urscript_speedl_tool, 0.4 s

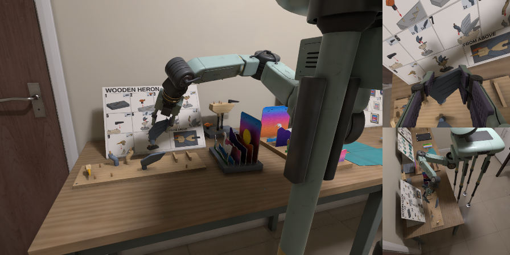R -113 220 734, -33 78 53, 94 34 7, 44. Base. Camera 364, 0 31 95, 100 -1 0

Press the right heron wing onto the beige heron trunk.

speedl(in_tool([0.189, 0.119, -0.036, 0.00, 0.00, -0.04]), a=5)
rq_move(179)
set_base([0.000, 0.000, 0.000])
